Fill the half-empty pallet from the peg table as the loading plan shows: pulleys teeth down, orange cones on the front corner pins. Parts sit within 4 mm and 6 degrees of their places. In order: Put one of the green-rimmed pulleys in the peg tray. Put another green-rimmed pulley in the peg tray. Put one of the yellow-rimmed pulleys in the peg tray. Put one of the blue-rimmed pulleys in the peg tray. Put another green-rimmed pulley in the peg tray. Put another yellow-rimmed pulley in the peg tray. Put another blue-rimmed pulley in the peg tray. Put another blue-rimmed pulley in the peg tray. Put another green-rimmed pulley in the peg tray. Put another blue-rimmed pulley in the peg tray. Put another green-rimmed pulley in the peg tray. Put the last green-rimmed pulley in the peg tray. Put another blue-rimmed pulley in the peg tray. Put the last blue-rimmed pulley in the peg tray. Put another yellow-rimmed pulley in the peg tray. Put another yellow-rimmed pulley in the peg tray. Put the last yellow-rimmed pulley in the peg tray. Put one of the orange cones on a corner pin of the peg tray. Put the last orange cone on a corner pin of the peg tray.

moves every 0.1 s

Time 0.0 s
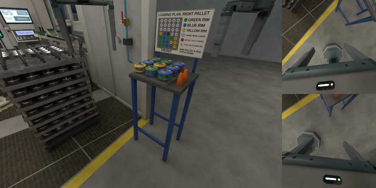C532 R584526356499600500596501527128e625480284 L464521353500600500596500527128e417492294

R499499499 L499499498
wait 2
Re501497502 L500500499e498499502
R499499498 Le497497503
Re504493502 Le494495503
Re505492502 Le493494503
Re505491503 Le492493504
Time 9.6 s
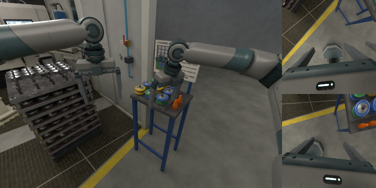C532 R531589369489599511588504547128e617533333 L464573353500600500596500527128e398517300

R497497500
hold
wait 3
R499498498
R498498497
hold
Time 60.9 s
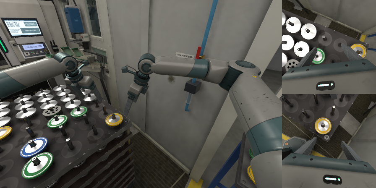C533 R489600374468594512534500594108e590542349 L431600393509594533597500475108e379545295

B475474443
B471472436
B468469429
R501499498 B465467423
L501498498 B463466419
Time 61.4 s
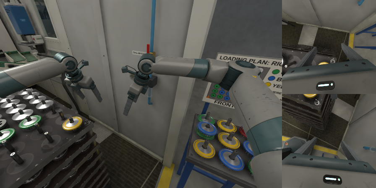C533 R489600374468594512534500594108e587542350 L430600393509594533597500475108e376545294

B461465416
B461464415
B461463415
B462464416
B463465419
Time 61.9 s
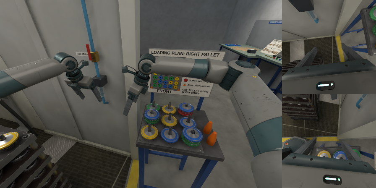C533 R489600374468594512534500594108e587542350 L430600393508594533597500475108e376545294

B465467423
B467469428
B470472433
B474474441
B478478450
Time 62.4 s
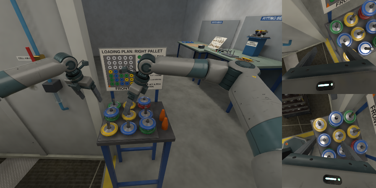C532 R488600374468594512534500594108e589542349 L430600393508594533597500476108e377545296

B482482459
B486486468
B491490479
B495495490
hold
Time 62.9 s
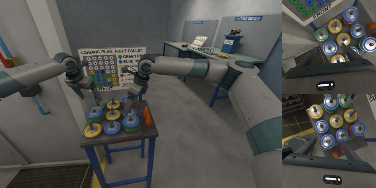C532 R488600374468594512534500594108e592542347 L430600394508594533597500476108e380545298

hold
hold
hold
hold
hold
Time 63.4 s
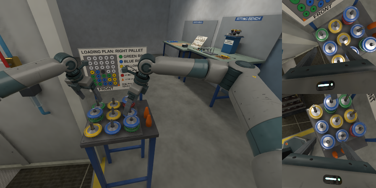C532 R489600374468594512534500594108e593542347 L430600393508594533597500475108e381545298

hold
hold
R500513499 L500513499
R500528498 L500528498
R500547498500501500500 L500547498
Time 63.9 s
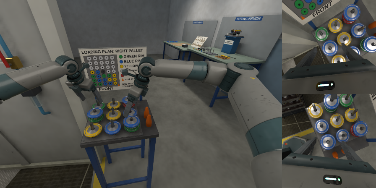C532 R489605374468594512534500594108e593544347 L430605393509594533597500475108e381547298

R499558499 L500559499
R499557499e498531503 L500558499e500531501
R500550499e498525502 L500550499
R500537498 L500536498
R501525497 L500525498
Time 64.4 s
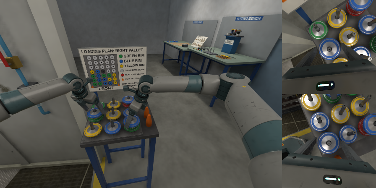C532 R489625374468594512535500594108e593554348 L430625393508594533597500475108e380558298

R500514498 L500514498
hold
hold
hold
hold
R500499499500500500460 L500499499500500500460
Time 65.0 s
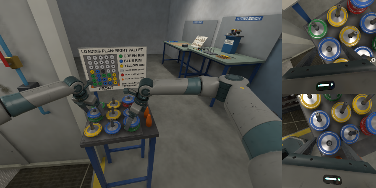C532 R489627374468594512535500594108e593556348 L430627393509594533597500475108e380560298

R500499499500500500460 L500499499500500500460
R500499499500500500460 L500499499500500500460
R500499499500500500490 L500499499500500500490
R500496499500500500490 L500497499500500500490
R500485499500500500490 L500485499500500500490
R500471499 L500471499
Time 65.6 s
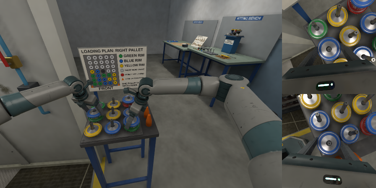C533 R489626374468594512535500594097e593555348 L430626393508594533597500475096e380559297

R500458499 L501458499
R500451497 L500450499e504475503
R501451495 L499451500e504475502
R501455491 L497454504e507475504
R503460479 L494461508
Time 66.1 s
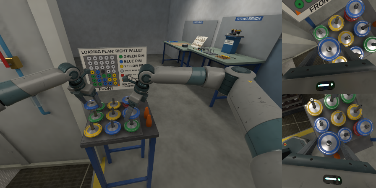C532 R489609373468594512535500594097e594548347 L430610394508594533597500475096e380551298

R504466466 L492467512500499500500
R506473455 L491474513
R507480450 L491479514501498500500
R507487453e507490496 L491485513
R505491461e504491497 L491489511
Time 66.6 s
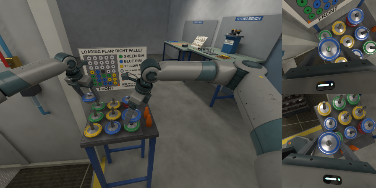C532 R491601356468594512535500594097e597541345 L426601400508594533597500477096e384546300

R503494474 L494492507
L497495503
hold
hold
hold
R500498498
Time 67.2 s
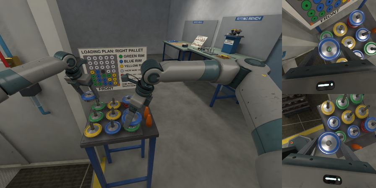C532 R492600351468594512535500594097e598540344 L425600401508594533597500477096e385546301

B501501502
B502505508
B504512517
B507519527
B509525537
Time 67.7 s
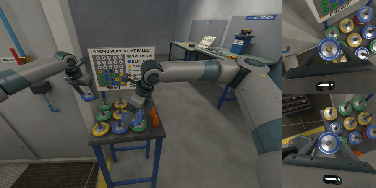C532 R491600351468594512535500594097e600540343 L424600402507594533597500477096e387546302

B511530546
B512536554
B514541561
B515545568
B516549574
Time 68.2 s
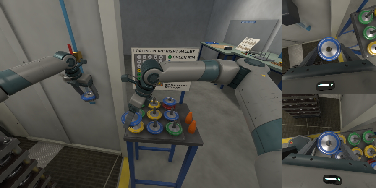C533 R491600351468594511535500594097e604540341 L424600401508594533597500477096e390546303

B516553578
B517555581
B517557584
B518558586
B518558587
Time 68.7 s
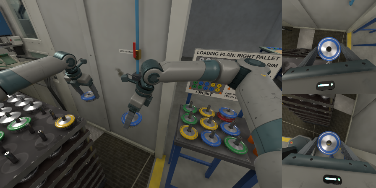C533 R492600351468594511535500594097e605539341 L425600401508594533597500477096e391546303

B517557586
B517555583
B517553580
B516551576
B515548571
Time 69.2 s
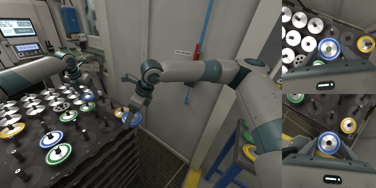C533 R492600351468594512535500594097e604539341 L425600401508594533597500477096e390546303

L501497498 B514543564
B513538557
B511532550
B509527541
B507521532
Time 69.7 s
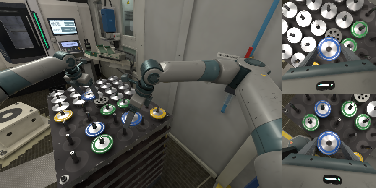C533 R492600351468594512535500594097e602539343 L425600401508594534597499477096e388546302

B506515522
B504508513
hold
hold
hold
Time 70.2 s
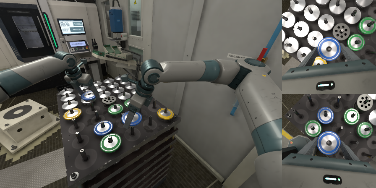C533 R492600351468594512535500594097e598540344 L425600401508594533597500477096e385546300

hold
hold
hold
hold
hold
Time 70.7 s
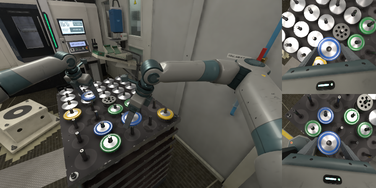C532 R492600351468594512535500594097e598540344 L425600402508594533597500477096e386546301

R500505498 L499504496500499500500
R500513498501499500500 L498512495
R500521498 L497520495
R500525498 L499525497
R500530498 L500530498
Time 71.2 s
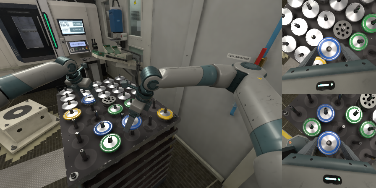C532 R492607351468594512534499594097e598543345 L424607401508594533598500478096e384549300

R500535498 L501534498
R501536498 L500536498
R501533498 L500533498e501519501
R500525498 L500526498e501514501
R500518498 L500517498
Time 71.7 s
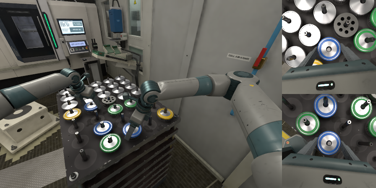C533 R492621351468594512534500594097e598552346 L424621401508594533598500478096e384556300

R500509498 L500508498
hold
L500499498
hold
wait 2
R500500499500500500514 L500499498500499500514
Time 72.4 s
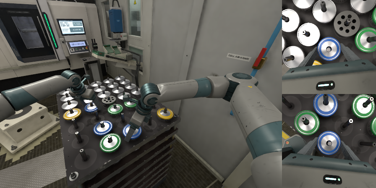C532 R491622351468594512534500594097e598553346 L424622401508594534598500478096e383558300

R500500499500500500512 L500499498500499500512
hold
hold
R500497499e500495500 L500498499
R500485499 L501486499
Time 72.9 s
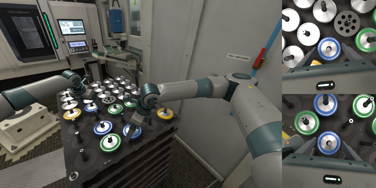C532 R491623351468594512534500594109e598553346 L424622401507594534598500479108e383558300

R500471499 L501471499
R500460498 L501459499e504480502
R500456500500501500500 L501456497500502500500e504477502
R500459509500507500500 L504458490500508500500
R499465520500514500500 L509465479500515500500
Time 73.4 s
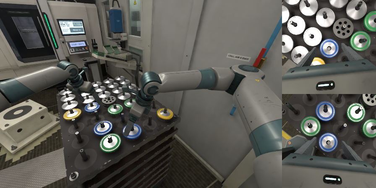C532 R491610352468594512535500593109e598545346 L425609400508594533597500477108e383551300

R498470536500518500500 L516471464500519500500
R496476548500518500500 L521477451500519500500
R496483550500515500500 L522483449500516500500e476492479
R497489544500511500500 L520488453500513500500e480495482
R499494529501507500500 L514493468
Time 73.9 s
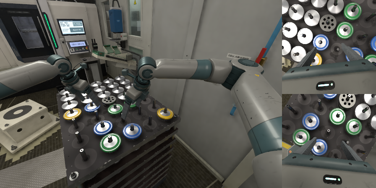C532 R490600369471594518555501584109e594540346 L432600384515594532589501455108e375547292

R500497515
hold
hold
hold
hold
B500498498
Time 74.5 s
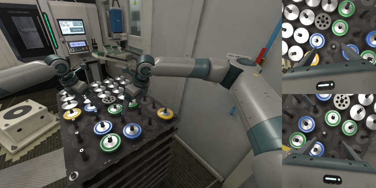C532 R490600373472594520557500582109e593540347 L434599380516594531588500452108e373546291

B499494492
B498487483
L503499499 B497479473
B496471463
B495465454
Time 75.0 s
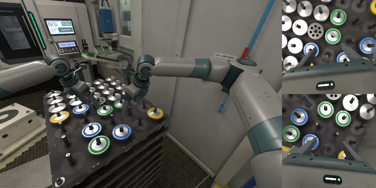C532 R491600373472594520557499582109e595540347 L434600380517594531588500452108e374546291

B494459446
B492453439
B491448433
B490444427
B489441422
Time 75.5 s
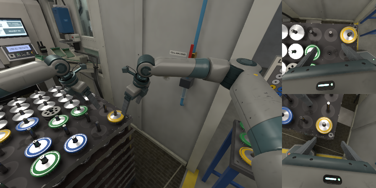C532 R490600372472594520557500582109e594540346 L434600380517594530588500452108e373546290

B488438418
L501498498500500500500 B487436415
L501498498 B487435414
B487435414
B487436414
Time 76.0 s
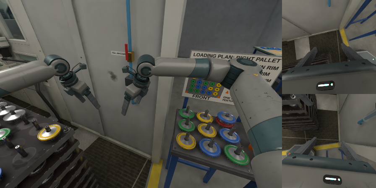C533 R490600372472594520557500582109e593540346 L434600380517594530588500452108e373546290

B488437416
B489439419
B489442424
R499499499 B490446429
B491451435
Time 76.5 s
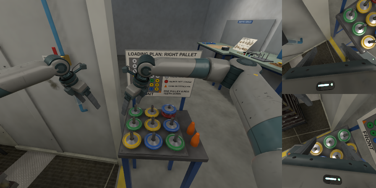C533 R490600372472594520557500582109e593540346 L433600380517594530588500452108e372546290

B493456442
B494462450
B495468458
B496475467
B497482476
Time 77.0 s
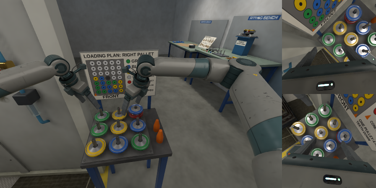C532 R490600373472594520557500582109e592540346 L433600380516594530588500452108e372546290

B499490486
hold
hold
hold
hold
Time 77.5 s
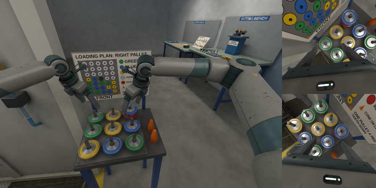C532 R490600373472594520557500582109e594540347 L433600380517594530588500452108e373547291

hold
hold
hold
hold
R499509499 L498507508
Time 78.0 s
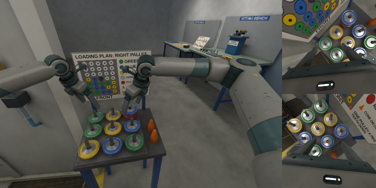C532 R490600373472594520557500582109e593540347 L434600380517594530588500452108e373547291

R499519498 L496516518
R499534498 L494533526
R499542499 L494544527
R499543499 L495546522
R499539498 L496542515
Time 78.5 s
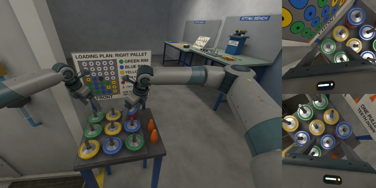C532 R490612373472594520557500582109e593547347 L432612389517594530588499452108e377554295

R500540498e498522502 L498541507e508522507
R500544498e497524502 L499544502e504522503
R501546498e497526502 L500546500
R500543499e497525502 L500543499
R500534499 L500535499
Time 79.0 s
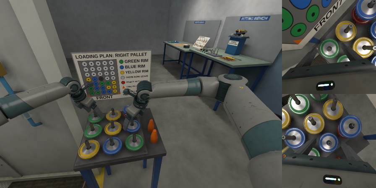C532 R490629373472594520557500582109e592556348 L431629391517594530588500452108e378562296

R500525499 L500524499
R500514499 L500514498
hold
hold
hold
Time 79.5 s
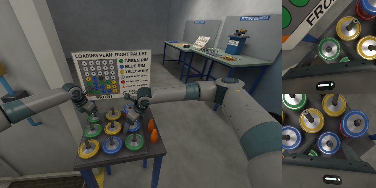C532 R490635373472594520557500582109e592559348 L431635391517594530588500452108e378566296

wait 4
R501498499
hold
hold
R500499499500500500460 L500499499500500500460
R500499499500500500460 L500499499500500500460
R500499499500500500460 L500499499500500500460
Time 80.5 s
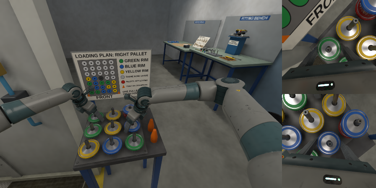C532 R490635373472594520557500582097e592559348 L431635391517594530588500452096e378566296

R500499499500500500490 L500499499500500500490
R500487499500500500490 L500487499500500500490
R500466499500500500490 L500465499500500500490
R500443500 L500443500
R500429498e499463499 L500427499e503461503
R500429499e500462498 L500429496
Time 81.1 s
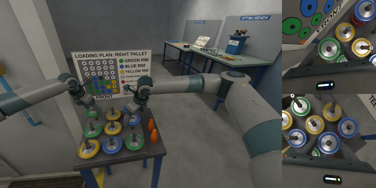C533 R490620372472594520558500582097e593553348 L431620391517594530588500452096e378560296

R500439502e498466498 L501438493
R498452508500497500500 L500451486500496500500
R497463514500492500500 L499462479500490500500
R496471520500488500500 L495470469500485500500
R496476525500486500500 L492476459500482500500
